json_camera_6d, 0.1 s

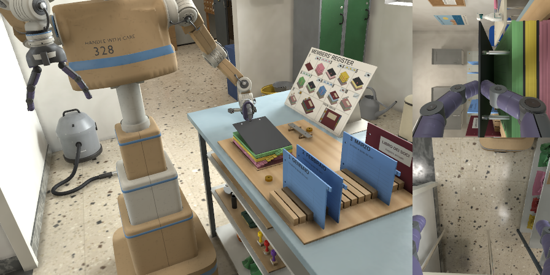R -392 -101 906, 10 88 46, 94 -24 26, 126, tips 0 -74 146, 0 74 147. L 179 -69 1381, -3 45 -89, 6 89 44, 0, tips 0 5 144, 0 -7 146. Base. Camera 679, -10 -88 -46
{"right": {"position": [-0.392, -0.101, 0.906], "rotation": [-0.339, -0.403, 0.850, 0.936, -0.240, 0.259], "gripper": 0.126, "thumb": [0.000, -0.074, 0.146], "index": [0.000, 0.074, 0.147]}, "left": {"position": [0.179, -0.069, 1.381], "rotation": [-0.998, 0.039, 0.057, 0.061, 0.894, 0.445], "gripper": 0.000, "thumb": [0.000, 0.005, 0.144], "index": [0.000, -0.007, 0.146]}, "base": [0.000, 0.000, 0.000]}

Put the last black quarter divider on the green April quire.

{"right": {"position": [-0.392, -0.101, 0.906], "rotation": [-0.339, -0.403, 0.850, 0.936, -0.240, 0.259], "gripper": 0.126, "thumb": [0.000, -0.074, 0.146], "index": [0.000, 0.074, 0.147]}, "left": {"position": [0.179, -0.064, 1.383], "rotation": [-0.998, 0.033, 0.053, 0.054, 0.879, 0.473], "gripper": 0.000, "thumb": [0.000, -0.008, 0.137], "index": [0.000, 0.017, 0.132]}, "base": [0.000, 0.000, 0.000]}
